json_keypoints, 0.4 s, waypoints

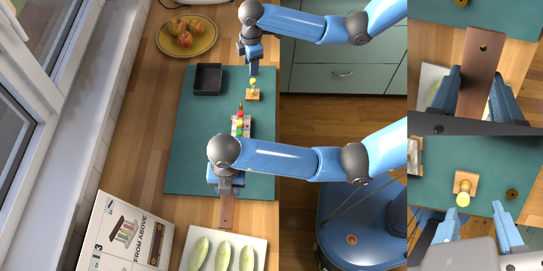R 610 -120 159, 0 0 -100, 51 -86 0, 44. L 585 340 163, 0 0 -100, -99 -15 0, 37. Camera 457 695 1066, 23 -48 -85, -96 -26 -11
{"right": {"points": [610.1, -119.3, 279.0, 593.6, -92.1, 158.9, 626.5, -147.5, 159.1]}, "left": {"points": [584.4, 339.5, 283.3, 556.2, 335.6, 163.2, 613.1, 344.0, 163.3]}}

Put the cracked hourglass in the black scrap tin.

{"right": {"points": [609.3, -74.9, 277.9, 606.0, -43.3, 157.7, 612.6, -107.4, 158.0]}, "left": {"points": [584.4, 339.4, 283.5, 558.9, 336.0, 163.4, 610.4, 343.6, 163.6]}}
